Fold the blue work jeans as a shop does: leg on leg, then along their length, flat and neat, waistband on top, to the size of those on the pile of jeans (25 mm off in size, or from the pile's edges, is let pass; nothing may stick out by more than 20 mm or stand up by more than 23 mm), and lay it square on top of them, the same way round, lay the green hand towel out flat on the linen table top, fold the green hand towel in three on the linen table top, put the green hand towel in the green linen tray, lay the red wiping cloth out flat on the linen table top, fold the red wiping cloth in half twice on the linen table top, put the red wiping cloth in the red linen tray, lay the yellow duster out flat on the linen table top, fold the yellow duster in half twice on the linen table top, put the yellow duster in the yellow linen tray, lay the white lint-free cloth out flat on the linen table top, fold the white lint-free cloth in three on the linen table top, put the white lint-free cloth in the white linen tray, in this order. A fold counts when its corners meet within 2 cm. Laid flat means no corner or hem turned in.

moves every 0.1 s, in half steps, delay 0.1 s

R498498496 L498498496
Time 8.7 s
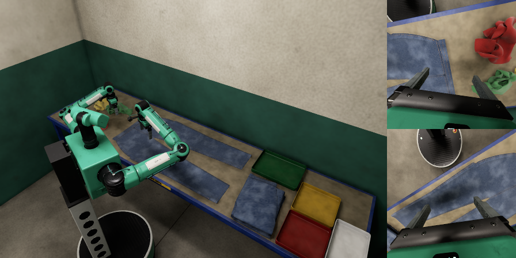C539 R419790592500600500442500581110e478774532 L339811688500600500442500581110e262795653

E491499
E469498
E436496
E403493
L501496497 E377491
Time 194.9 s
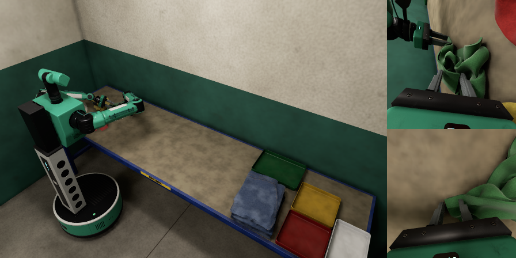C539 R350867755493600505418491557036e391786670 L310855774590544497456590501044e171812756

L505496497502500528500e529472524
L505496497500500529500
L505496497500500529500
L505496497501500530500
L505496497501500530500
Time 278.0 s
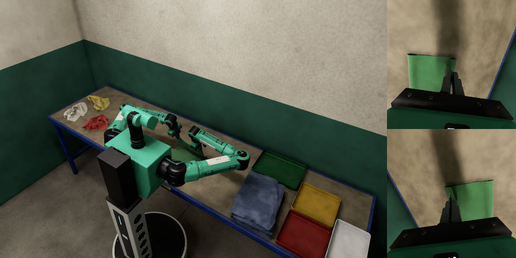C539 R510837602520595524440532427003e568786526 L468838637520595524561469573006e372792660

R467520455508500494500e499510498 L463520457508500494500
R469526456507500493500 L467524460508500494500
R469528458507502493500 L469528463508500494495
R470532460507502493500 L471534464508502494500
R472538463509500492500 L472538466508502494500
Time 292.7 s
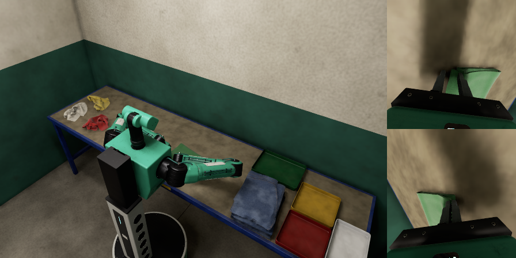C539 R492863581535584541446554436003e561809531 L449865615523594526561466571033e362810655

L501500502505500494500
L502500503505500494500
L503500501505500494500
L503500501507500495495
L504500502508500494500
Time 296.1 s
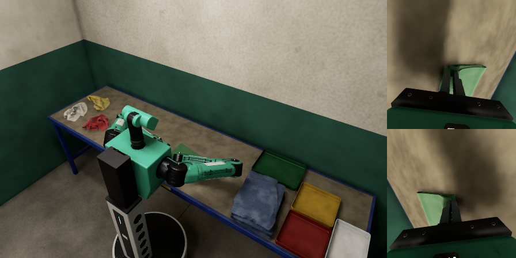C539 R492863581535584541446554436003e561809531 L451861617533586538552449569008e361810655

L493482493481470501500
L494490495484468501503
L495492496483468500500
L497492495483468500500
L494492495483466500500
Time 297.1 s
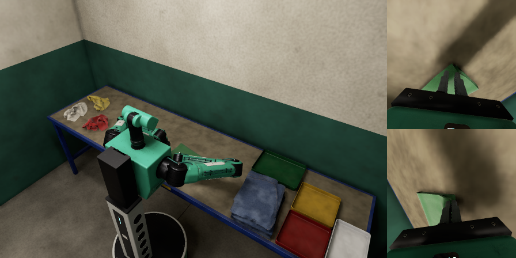C539 R492863581535584541446554436003e561809531 L448855614515597521501479598015e364815653

L498496497484466501500
L497498499487466502500
L499500498487466502500
L499502498488466501503
L500502500488466501500
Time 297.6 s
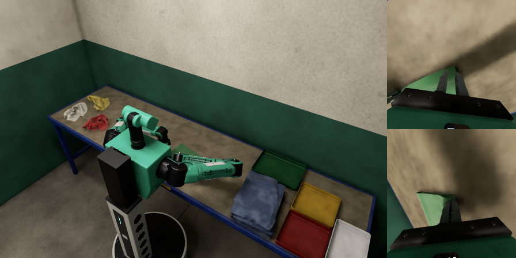C539 R492863581535584541446554436003e561809531 L447854614509599510471493595019e363817652

L498504501489466502500
L499504503489464502500
L500504500489464502504
L500504500488466501500
L501504502488468501500
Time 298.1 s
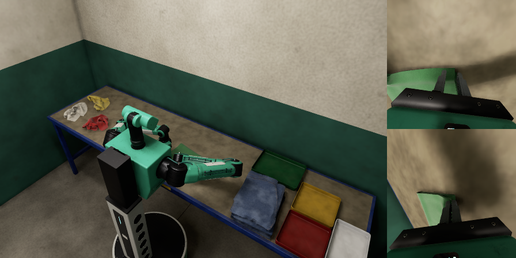C539 R492863581535584541446554436003e561809531 L448856614505600502441501581026e362821651

L501502502491474501500
L500502500494480502500
hold
L499500498500496500500
hold
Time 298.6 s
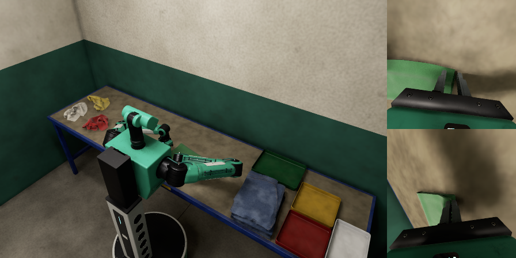C539 R492863581535584541446554436003e561809531 L448857615504600496425506566026e361823649

hold
L501510497
L503522498
L501526497
L501522497
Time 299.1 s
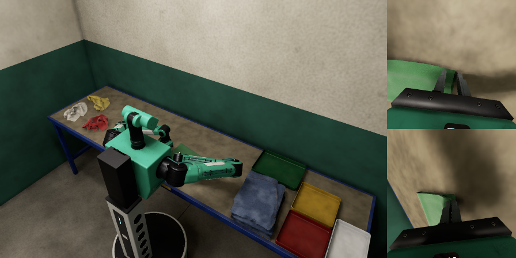C539 R492863581535584541446554436003e561809531 L448859615504600496425506565026e361824649

L499514498
L499504498
hold
hold
L499504498
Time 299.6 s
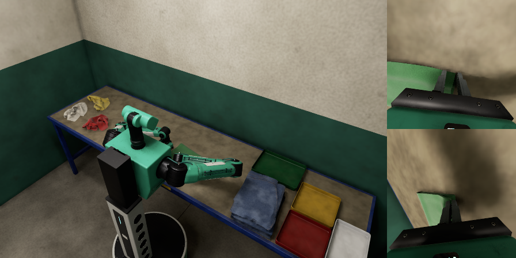C539 R492863581535584541446554436003e561809531 L448863615504600496425506565026e360826648

L499512498
L499514498
L500510500
L500508500
L499506498
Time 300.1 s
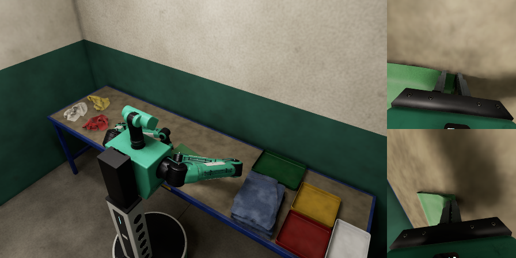C539 R492863581535584541446554436003e561809531 L448866615504600496425506565026e359826647

L499504498
L499504498
hold
hold
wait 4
L501502497500500500497
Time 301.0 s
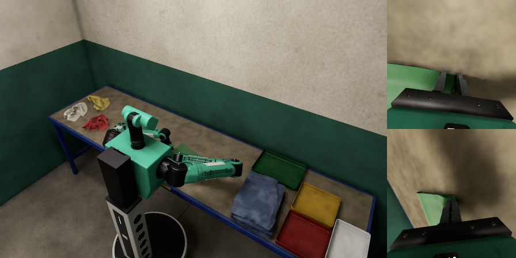C539 R492863581535584541446554436003e561809531 L448867615505600496425506565026e359827647

hold
L499502496500500500495
L499502496
L501502497500500500496
L502502496
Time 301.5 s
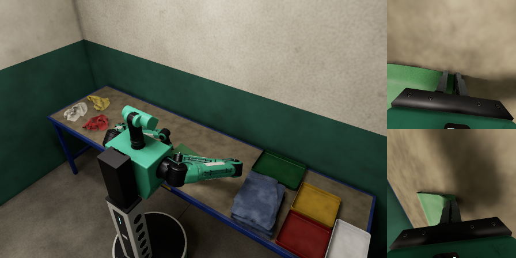C539 R492863581535584541446554436003e561809531 L448867614505600496425507565016e359827647

L502502496500500500495
hold
L501502497498500501497
L502502496
L502502496500500500497
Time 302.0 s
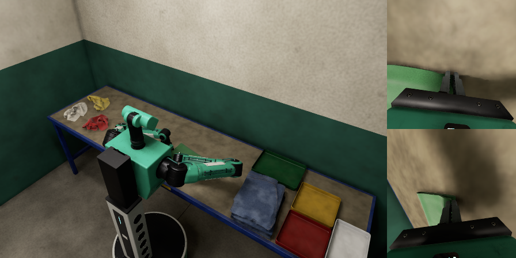C539 R492863581535584541446554436003e561809531 L449867614505600495425507565008e360827647

L502500496
hold
L502502496
hold
hold
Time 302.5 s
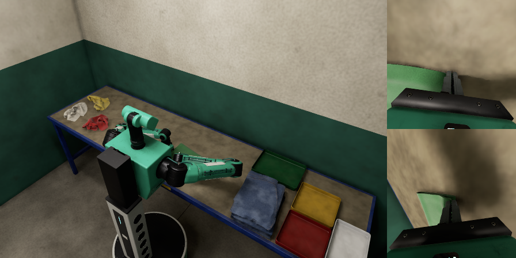C539 R492863581535584541446554436003e561809531 L449867614505600495425507565003e360828647

L501502497499500498500
hold
hold
hold
R500488500 L501486497496500498500
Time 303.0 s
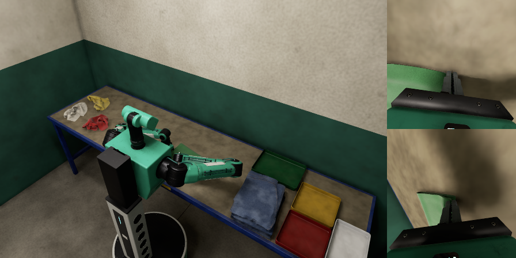C539 R492863581535584541446554436003e561809531 L450867613506600495425508565003e360828647

R499478503 L503472501493500493500
R501468504 L506458505489500488500
R505462507 L510450510488500486500
R511456512 L514448517486500483500
R516454516 L518452522486500483500
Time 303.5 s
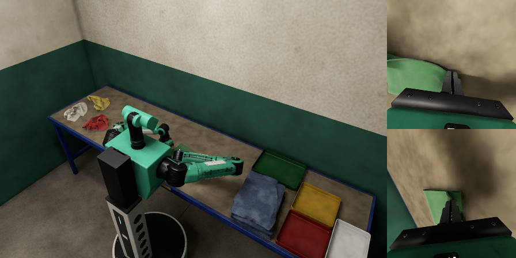C539 R493856582535584541446554436003e561805532 L451857615515598486426520564003e357825648

R520454518 L519452524486500483500
R518456519e511462498 L519452521486500483500
R512466514 L513462515487500485500
R507476507 L510476510488500486500
R504486502 L505488504
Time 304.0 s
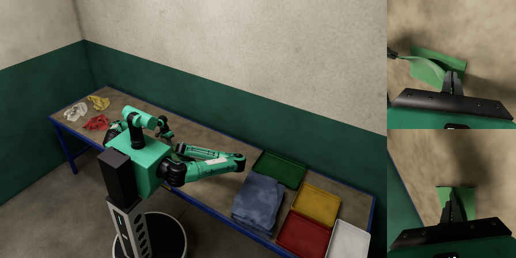C539 R497845587535584541446554436003e564797531 L456846621529592474431539560003e352822648

hold
hold
hold
hold
R497508495 L497506495499500498500
R493518493 L492516491498500497500
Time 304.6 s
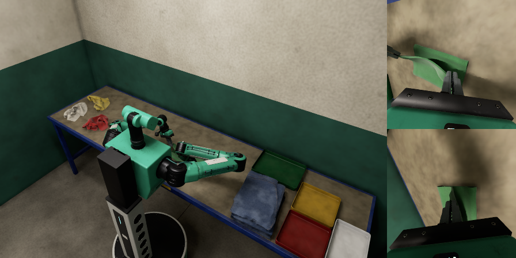C539 R498844587535584541446554436003e564796531 L456845622531591472431542560003e351822648

R490528490 L488526489497500495500
R488534486 L486534487497500495500
R489538484 L488536486497500495500
R490536485 L489534488497500495500
R492538488 L492536491
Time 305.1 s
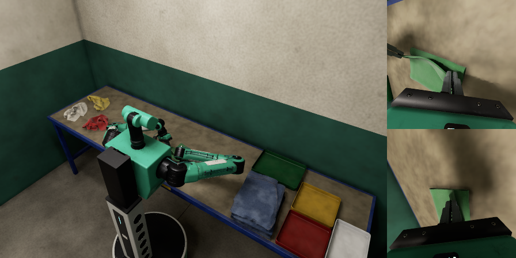C539 R496852585536584541446554436003e563801531 L454853619535589470433546558003e345825644

R494536492 L493536493
R495530493e496512501 L495528493
R495520493 L497520495
R498510497
L499502498
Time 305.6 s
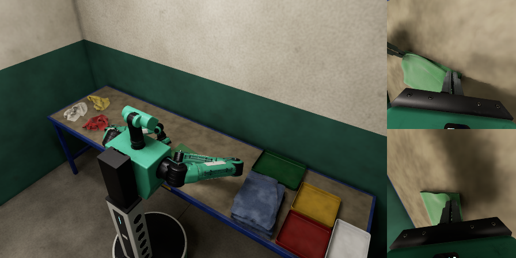C539 R494861583535584541446554436003e562806531 L452862618536588469434547558003e341828641

hold
hold
R503486501498500501500 L503480501501500504500
R505470504497500502500 L504460502502500511500
R507456507495500503500 L506444505505500514500
R510448508493500505500 L509436506505500514500
